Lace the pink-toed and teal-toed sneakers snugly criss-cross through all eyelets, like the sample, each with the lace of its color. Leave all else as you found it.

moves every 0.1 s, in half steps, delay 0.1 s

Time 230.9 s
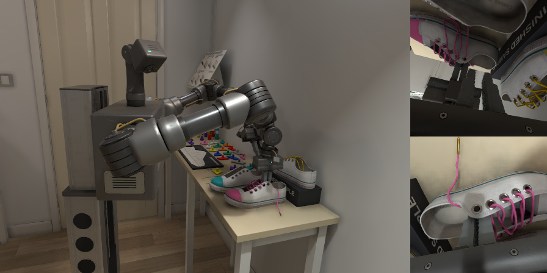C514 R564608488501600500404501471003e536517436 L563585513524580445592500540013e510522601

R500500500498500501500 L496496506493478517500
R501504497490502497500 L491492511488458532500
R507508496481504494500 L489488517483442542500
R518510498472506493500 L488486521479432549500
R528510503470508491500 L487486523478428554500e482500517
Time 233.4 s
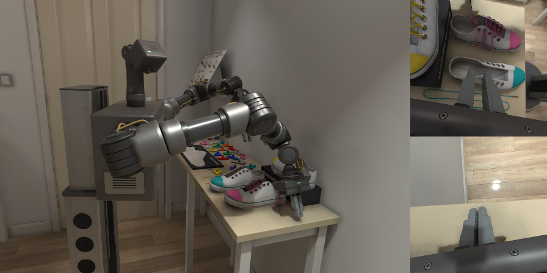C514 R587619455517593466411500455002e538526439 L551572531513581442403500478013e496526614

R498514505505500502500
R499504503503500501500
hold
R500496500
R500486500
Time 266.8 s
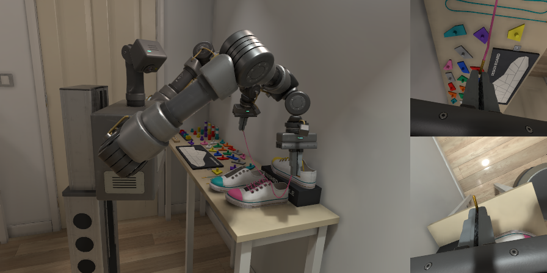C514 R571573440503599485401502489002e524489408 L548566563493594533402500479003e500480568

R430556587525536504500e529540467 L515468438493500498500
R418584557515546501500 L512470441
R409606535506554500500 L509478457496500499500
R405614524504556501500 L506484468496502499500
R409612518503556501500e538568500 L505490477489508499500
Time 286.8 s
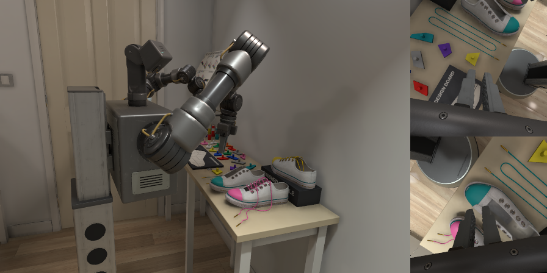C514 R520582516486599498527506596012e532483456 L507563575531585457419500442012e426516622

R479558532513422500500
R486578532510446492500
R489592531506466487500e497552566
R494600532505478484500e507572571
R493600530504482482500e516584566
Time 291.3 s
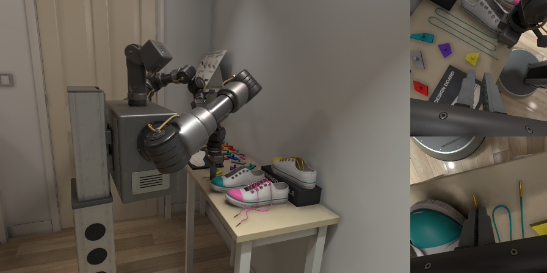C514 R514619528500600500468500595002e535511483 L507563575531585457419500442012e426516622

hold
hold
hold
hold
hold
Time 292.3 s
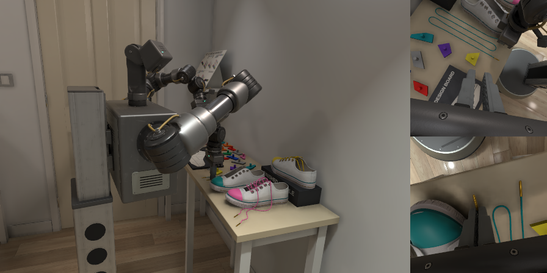C514 R514619528500600500468500595002e535511483 L507563575531585457419500442012e426516622

hold
hold
hold
hold
hold
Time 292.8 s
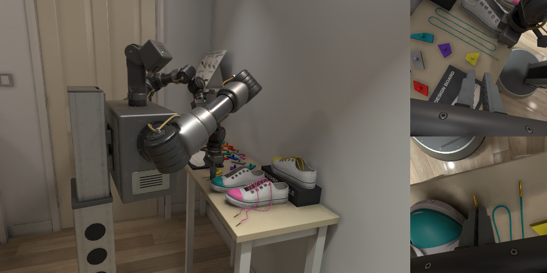C514 R514619528500600500468500595002e535511483 L507563575531585457419500442012e426516622

hold
hold
hold
hold
hold
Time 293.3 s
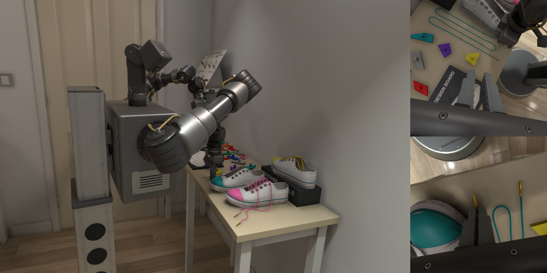C514 R514619528500600500468500595002e535511483 L507563575531585457419500442012e426516622

hold
hold
hold
R500486500 L507508485500512500500
R500466500502502499500 L516518467498526501500
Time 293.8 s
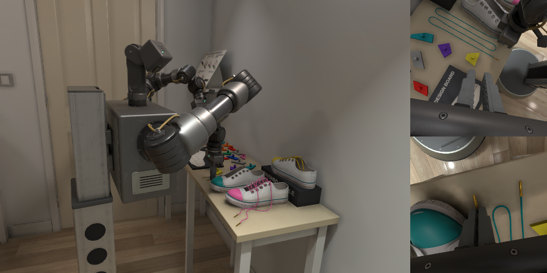C514 R514619528500600500468500595002e535511483 L507563575531585457418500442012e426516622

R504430499507518502500 L531532441494548500500
R509400497513538506500 L540540425490562497500
R515376495519562513500 L539538430490558495500
R519370494523578518500 L529526448492542494500
R521366493525588523500 L512512473495522498500
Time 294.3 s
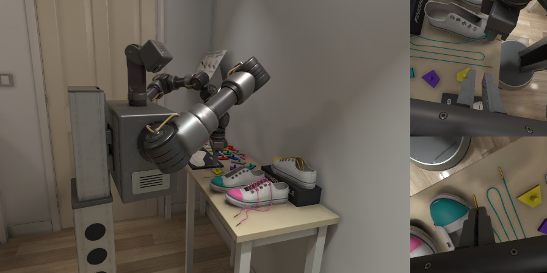C514 R516598528496599510497490599002e538500472 L515571561512582444402500479012e442517620

R519366494524590528500
R519364494522590533500e529466387
R520362491521586537500e521470389 L500500500
R522360484521572537500
R523360475524556534500
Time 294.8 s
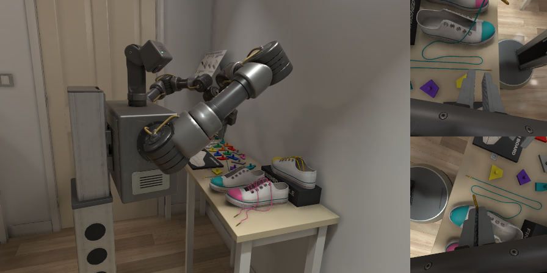C514 R520564526488593535568482571002e547491444 L515572559509581442401500485012e447518619

R526360464527538529500
R525358456530524526500
R526356451529518524500
R526354451529516524500e494502390
R526354451529516524500
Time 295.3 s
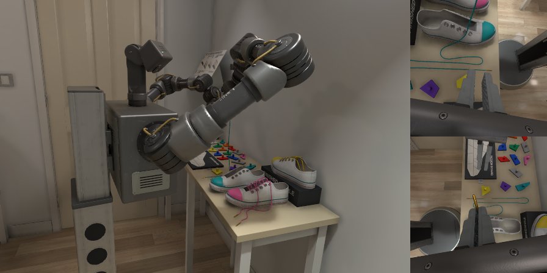C514 R527530516480578559588487546002e550489415 L515572559509581442401500485012e447518619

R526352451529514524500
R526352451530514526500
R526356451528512526500
R522372459522510522500
R516394467516506516500
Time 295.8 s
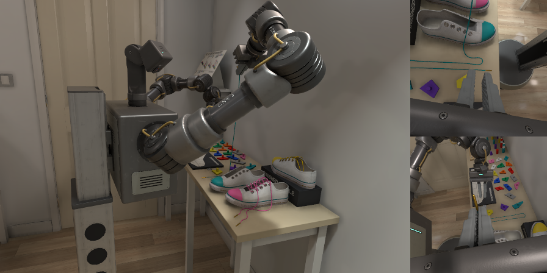C514 R533495504474557578594497534002e548491395 L515572559509581442401500485012e447518619

R510438473
R508486474496502501500
R513550464484502495500
R517598452472502493500
R520630442467500490500e495514461
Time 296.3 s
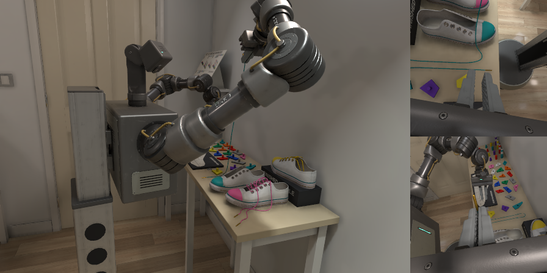C514 R536490496474557578595500531002e546490390 L515572559509581442401500485012e447518619

R520640440465500489500
R517646439463502489500
R517646439462502488500
R519644439462502488500
R520644440465502489500e505516490
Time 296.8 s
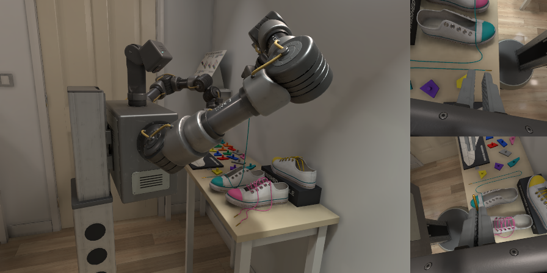C514 R541524482482579558595500530002e546495382 L515572559509581442401500485012e447518619

R517642445465502489500e508514499
R512640456463502489500e515508518
R501634489458506489500
R486630528454510490500
R473628564452512489500
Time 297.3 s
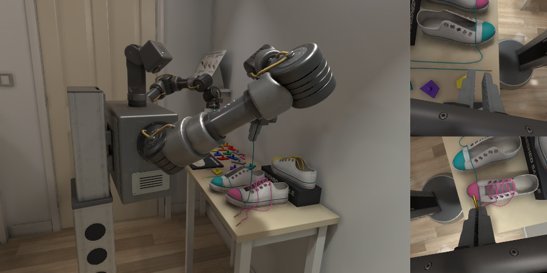C514 R543558473491595531596501526002e549498385 L516572559509581442401500485012e447518619

R467628583450512490500e523482722
R465626588452512489500e504498742
R469620582451512487500
R479608568454508488500e461530720
R490598558454504490500e442534695
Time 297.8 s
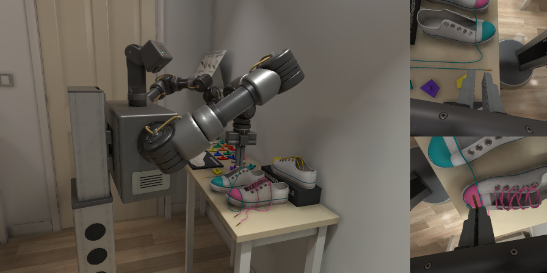C514 R536588492500599490599501516002e553496437 L515572559509581442401500485012e447518619

R498582545461502492500e441538655
R501564535470500493500
R503540522484500495500
R502522512493500498500
R501508504
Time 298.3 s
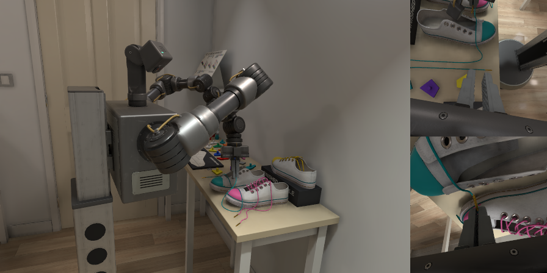C514 R536604501505593464599500515002e541505472 L515572559509581442401500485012e447518619

R501502502
hold
hold
hold
R499502503500500500509
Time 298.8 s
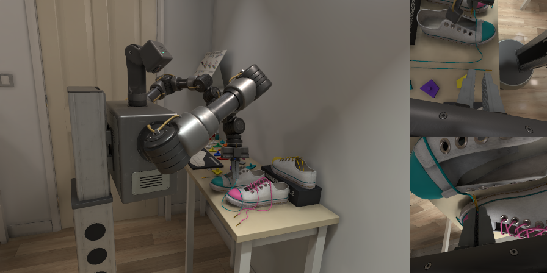C514 R536605501505593464599500515002e541506473 L515572559509581442401500485012e447518619

R498504507
R498504511
R498504511
R498504511
R498504511
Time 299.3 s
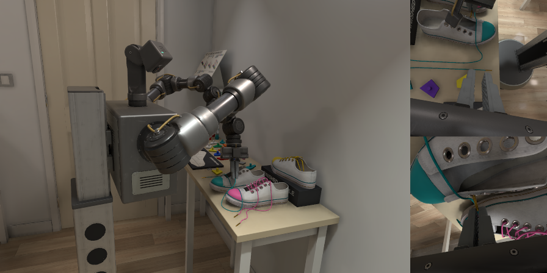C514 R535606503505593464599500515003e540507475 L515572559509581442401500485012e447518619

R498504513
R498506511502498499500
R498508507516498497500
R499508503532498495500
R501506502544500493509
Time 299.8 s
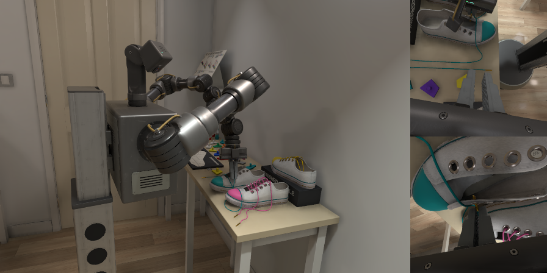C514 R535607506507595470599498516003e540508476 L515572559509581442401500485012e447518619

R501504502547498495500 L502500495
R499504503545496495500 L505506490501500497500
R499504504543496496500 L509516478505500496500
R498502505542496494500 L517534452509500495500e530500490
R499502503544494493500 L528548427514498491500
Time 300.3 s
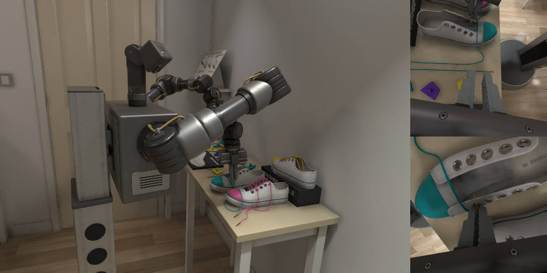C514 R535608507512599507598487515003e552507458 L517574556510582443401502485012e448519618

R501502502545492495500 L535558410515498489500
R501502502544492498500 L537562405517498488500
R501504504542492500500 L537564405517498488500
R499504504541492503500 L537562409517498488500e593504443
R499504504541490507500 L534558412515498489500e589504438
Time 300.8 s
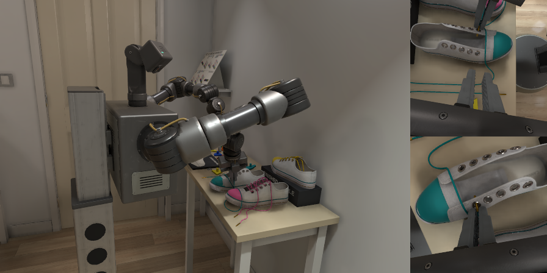C514 R535609508513589543597479515003e562514442 L525589535518588455402512485012e465520611

R499504503538490506500 L530554420515498489500e584508436
R500502500527494504500 L523542437512500492500e567508443
R502502499 L516528459506500494500e543506460
L507512483503500497500
L501504496
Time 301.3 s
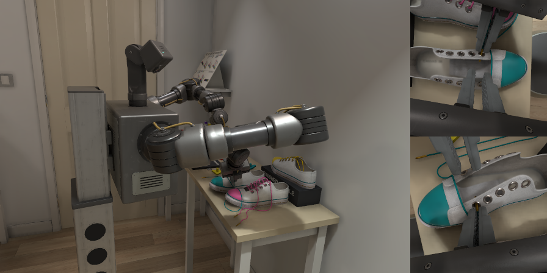C514 R535609508507578562597479515003e570530423 L531599519524590464403520486012e483521597

hold
hold
hold
hold
hold
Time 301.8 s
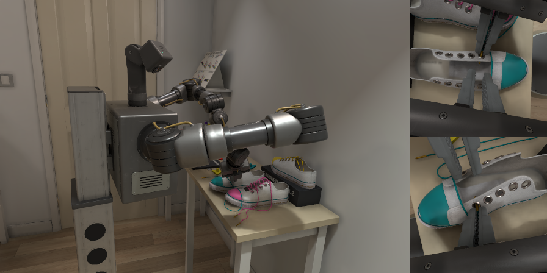C514 R535609508507578562597479515003e570530423 L531599519525590464403521486012e484521596

R501502502
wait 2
L506520494
L510538486
L513548481
L511544483
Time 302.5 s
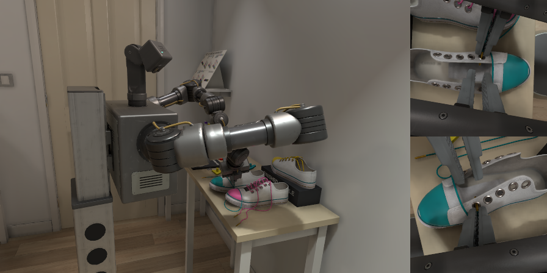C514 R535609508508578562597479515003e570530423 L532603518525590464403521486012e486524595

L508534487
L506522492
L502514495
hold
hold
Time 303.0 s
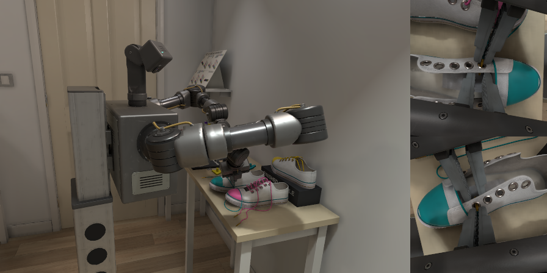C514 R535609508508578562597479515003e570530424 L534610515525590464403521486012e490530593

hold
L500500500500500500488
hold
hold
hold
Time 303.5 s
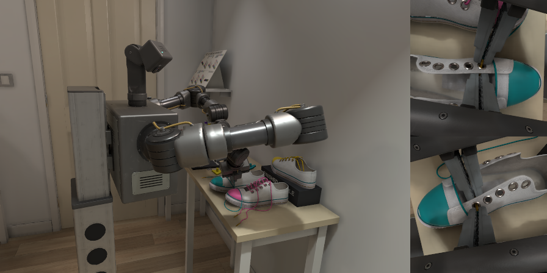C514 R535609508508578562597479515003e570530424 L534610515525590464403521486003e490530593

hold
hold
R501502502500500500510 L500500500500500500509
R501502502500500500509
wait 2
R499496498
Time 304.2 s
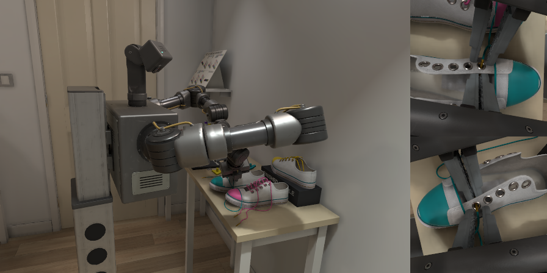C514 R535609508507578562597479515012e570530424 L534610515525590464403521486003e490530592

R497490492
R501476483 L501504502504496505500
R507458470e490456459 L499510504513488513500
R518438460 L496514508524480521509
R528426452 L492512509535476528500
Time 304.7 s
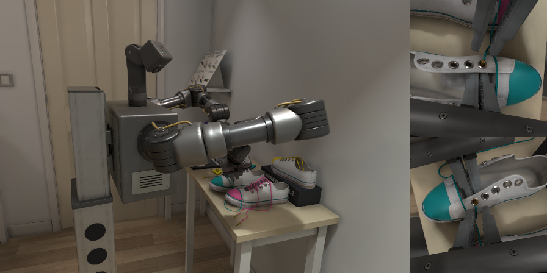C514 R536604505508578562597479515012e569526420 L534611516521593469403516482004e492529590

R531428456 L490508514541476533500
R524448466 L489502517539478533500
R515470482 L491500516530484526500e527470419
R507488496 L495500510517492513500
L499500504506498504500
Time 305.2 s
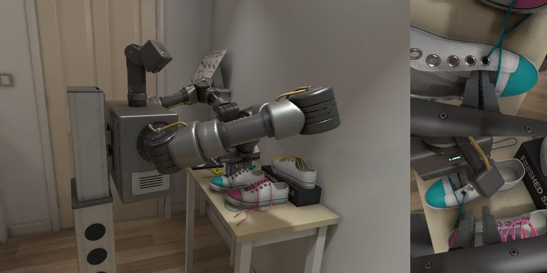C514 R541591496507578562597479515012e565517403 L532613519501600499405501468004e501520569

L499500503
hold
hold
hold
R501498496501508510500 L500500500500500500490
R500494494501520521500 L501498502502500499500
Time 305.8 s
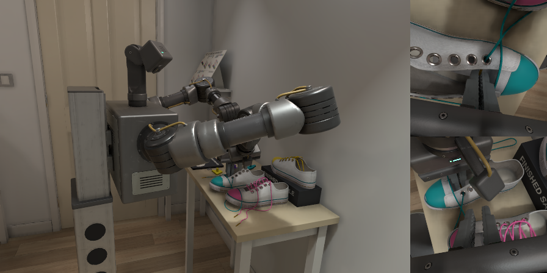C514 R541591497508578562597479515012e565517402 L532613519500600500405500468004e502519567

R502488487500540538500e491488480 L506494504514500504500
R502482480499554553500e487484468 L514488510527500510500e515468419
R502480476500564561500e486488460 L525482512531502511500e514458394
R502480474499566564500e486492460 L534480514529506509500e509466402
R502480476496566563500 L541484514518510504500
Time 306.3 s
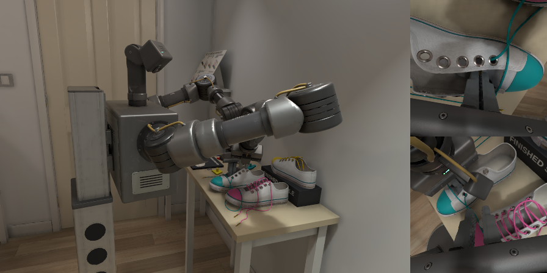C514 R542588493502580560598512482012e563515396 L534611521495599513405500468003e504514555

R502480480493566561500 L543490515507514502500
R502478480492568562500 L543494515502514499500
R501478478490570563500 L545498514500510500500
R502480476490570563500 L546502512502500499500
R502480474490568563500e485498467 L550502510501490497500
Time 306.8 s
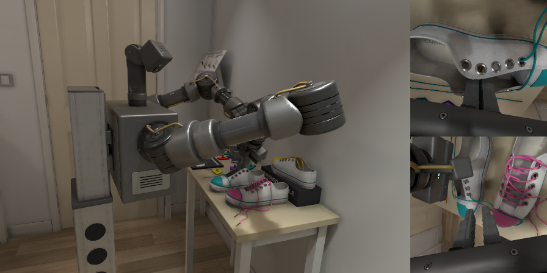C514 R542583488493581558555552434012e560514387 L544608524495597522403500477003e505513544

R504480475487570561500 L553498512498486494500
R503478478483570563500 L551490512494490487500
R501480478481570561500 L544478519486500471500
R501480478480568560500 L538464525482510453500
R501480478480568558500 L529466543484516448500
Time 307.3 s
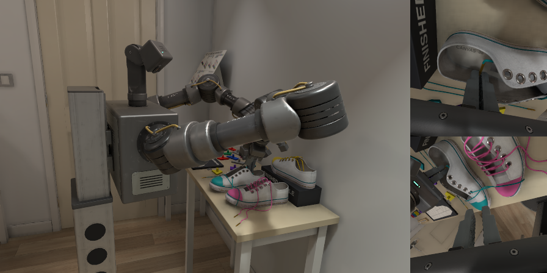C514 R543578481483582555480552417012e557514380 L556607527501598518405507471003e506515545

R499480479480566558500e487498481 L519478557490516453500
R503480478477566556500 L503504571503512472500
R505482477476564555500 L490528577514508491500
R504486482481552543500 L482554576525504511500
R502492487487534530500 L479562575532504521500
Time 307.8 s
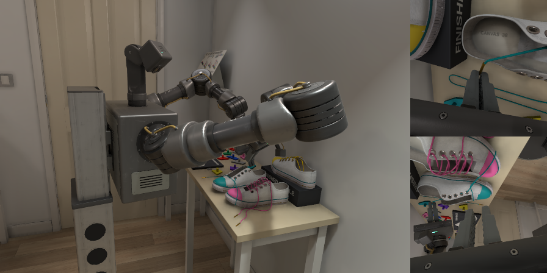C514 R543573476474581552422514440012e554514375 L559605541532594513408534482003e497511569

R500496494493516515500 L481546580542508536500
L484524588546512548500
L487514566537512547500
L490520533520510535500
R501500502 L494532494503506520500
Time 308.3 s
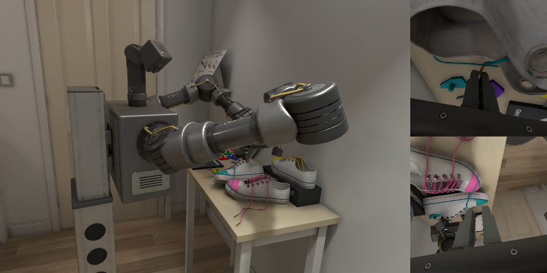C514 R544572474471581551412499452012e554515374 L555614559507592539400509496003e505518557

L497540473490502508500
L499544471488502502500
L499540484494502500510
L498530494501502497509
L497526499
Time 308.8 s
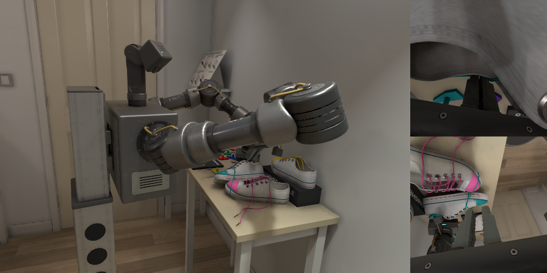C514 R543572474472581551412499452012e554515374 L555619556499595532400499499003e507523555

hold
L499516498
L501502496508500497500
L499488496508498497500
L487468494504486492500
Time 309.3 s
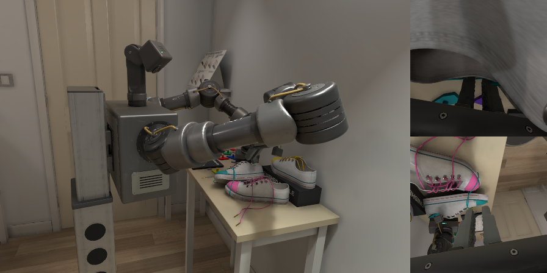C514 R544572474471581551412499452012e554515374 L554620556499595531400499499012e507524556

L470456491498470488500
L440464486489444480500
L418482482483420476500e463482589
L404496480479406475500e457482591
L401500477478400478500e454486588
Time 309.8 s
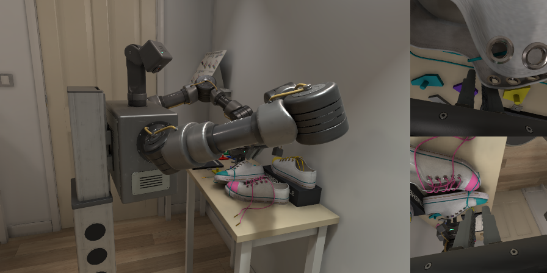C514 R544572474471581552412499452012e554515374 L544614553500596527406509466012e502518566

L400500473476398481500e453498586
L400500473476396485500e453510586
L403502476476400491500e453516579
L410502478477408495500e456518570
L428502482482426498500e465516552
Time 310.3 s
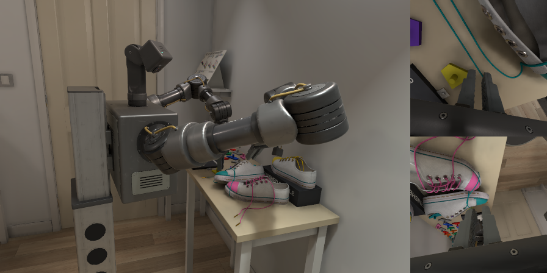C514 R544572474471581552412499452012e554515374 L521614547501600509465509407012e490517586

L451500487487450500500
L474502492494474500500
hold
hold
hold
